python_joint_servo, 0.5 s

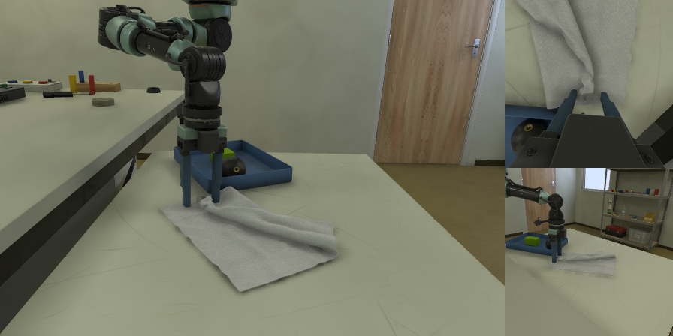R joints 41 92 -101 91 90 -79 23, 525 24 736, 2 -3 -100, 46 -89 3, 46. Torso joints 410. Camera 1189 103 1019, -95 2 -32, 1 100 2
arm.servo_j([0.714, 1.609, -1.765, 1.585, 1.574, -1.385, 0.397])
arm.gripper.move(0.046)
torso.move(0.410)

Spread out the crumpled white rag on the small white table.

arm.servo_j([0.727, 1.624, -1.741, 1.570, 1.593, -1.408, 0.368])
